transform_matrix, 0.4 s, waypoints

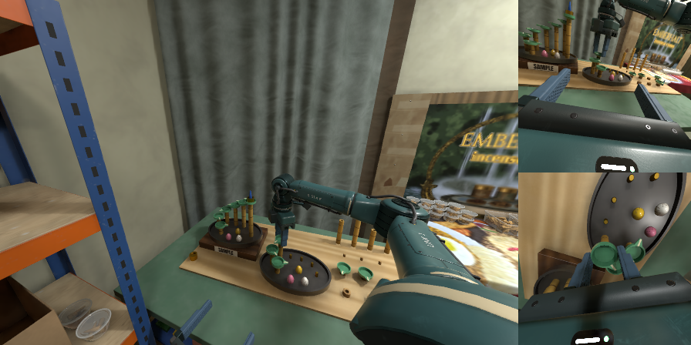R 465 -439 113, 0 0 -100, -92 38 0, 42. L 344 -156 111, 33 -94 7, -94 -34 0, 110. Base. Head -38 18. Camera 103 -57 530, 75 -58 -31, -61 -79 0
right matrix: -0.381 -0.925 -0.002 0.465 -0.925 0.381 -0.002 -0.439 0.002 0.001 -1.000 0.113; gripper: 0.042
left matrix: -0.020 -0.942 0.335 0.344 0.067 -0.335 -0.940 -0.156 0.998 0.003 0.070 0.111; gripper: 0.110
base: 0.000 0.000 0.000
head: -0.662 0.313

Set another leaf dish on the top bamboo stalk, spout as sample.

right matrix: -0.381 -0.925 -0.003 0.465 -0.925 0.381 -0.002 -0.439 0.002 0.002 -1.000 0.111; gripper: 0.054
